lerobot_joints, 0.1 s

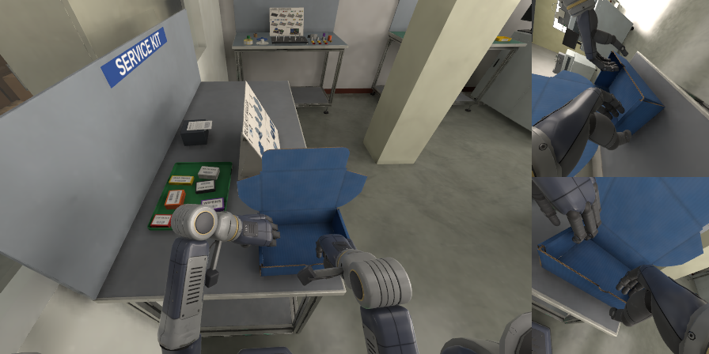R joints 9 -15 -17 138 -8 -86 5, 338 -166 924, 1 1 -100, 100 0 1, 36, tips 14 21 125, 21 72 126, 4 72 126, -13 72 122, -28 74 109. L joints -48 16 34 112 26 -97 -75, 403 2 930, 34 -4 -94, 2 100 -4, 35, tips 15 -22 124, 21 -72 125, 4 -72 125, -12 -72 121, -27 -75 109. Torso joints 611. Base. Camera 113 -4 1475, 71 -3 -71, -5 -100 0
{"right_j1.pos": 8.5, "right_j2.pos": -15.2, "right_j3.pos": -17.4, "right_j4.pos": 138.4, "right_j5.pos": -8.4, "right_j6.pos": -86.2, "right_j7.pos": 4.6, "right_grip.pos": 37, "right_thumb_x.pos": 14.5, "right_thumb_y.pos": 21.4, "right_thumb_z.pos": 124.8, "right_index_x.pos": 20.7, "right_index_y.pos": 72.4, "right_index_z.pos": 125.9, "right_middle_x.pos": 3.7, "right_middle_y.pos": 71.9, "right_middle_z.pos": 125.6, "right_ring_x.pos": -12.8, "right_ring_y.pos": 72.5, "right_ring_z.pos": 121.6, "right_little_x.pos": -27.7, "right_little_y.pos": 74.5, "right_little_z.pos": 108.9, "left_j1.pos": -47.9, "left_j2.pos": 15.6, "left_j3.pos": 34.3, "left_j4.pos": 112.5, "left_j5.pos": 25.7, "left_j6.pos": -97.3, "left_j7.pos": -75.1, "left_grip.pos": 36, "left_thumb_x.pos": 14.7, "left_thumb_y.pos": -22.1, "left_thumb_z.pos": 124.3, "left_index_x.pos": 20.9, "left_index_y.pos": -71.9, "left_index_z.pos": 125.0, "left_middle_x.pos": 3.8, "left_middle_y.pos": -72.1, "left_middle_z.pos": 124.7, "left_ring_x.pos": -12.5, "left_ring_y.pos": -72.4, "left_ring_z.pos": 121.4, "left_little_x.pos": -27.0, "left_little_y.pos": -75.1, "left_little_z.pos": 109.3, "t1.pos": 610.9, "forward.pos": 0.0, "left.pos": 0.0, "turn_left.pos": 0.0}

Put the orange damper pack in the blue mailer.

{"right_j1.pos": 10.2, "right_j2.pos": -10.5, "right_j3.pos": -15.7, "right_j4.pos": 141.6, "right_j5.pos": -4.7, "right_j6.pos": -92.8, "right_j7.pos": 1.5, "right_grip.pos": 39, "right_thumb_x.pos": 14.6, "right_thumb_y.pos": 20.8, "right_thumb_z.pos": 124.9, "right_index_x.pos": 20.6, "right_index_y.pos": 72.9, "right_index_z.pos": 126.0, "right_middle_x.pos": 3.7, "right_middle_y.pos": 72.7, "right_middle_z.pos": 125.6, "right_ring_x.pos": -12.8, "right_ring_y.pos": 73.2, "right_ring_z.pos": 121.6, "right_little_x.pos": -27.7, "right_little_y.pos": 76.0, "right_little_z.pos": 108.9, "left_j1.pos": -48.9, "left_j2.pos": 18.8, "left_j3.pos": 36.6, "left_j4.pos": 115.8, "left_j5.pos": 23.5, "left_j6.pos": -103.0, "left_j7.pos": -72.9, "left_grip.pos": 42, "left_thumb_x.pos": 14.8, "left_thumb_y.pos": -18.8, "left_thumb_z.pos": 124.3, "left_index_x.pos": 20.9, "left_index_y.pos": -74.0, "left_index_z.pos": 125.0, "left_middle_x.pos": 3.8, "left_middle_y.pos": -74.1, "left_middle_z.pos": 124.7, "left_ring_x.pos": -12.5, "left_ring_y.pos": -74.8, "left_ring_z.pos": 121.3, "left_little_x.pos": -28.0, "left_little_y.pos": -77.3, "left_little_z.pos": 109.4, "t1.pos": 610.3, "forward.pos": 0.0, "left.pos": 0.0, "turn_left.pos": 0.0}
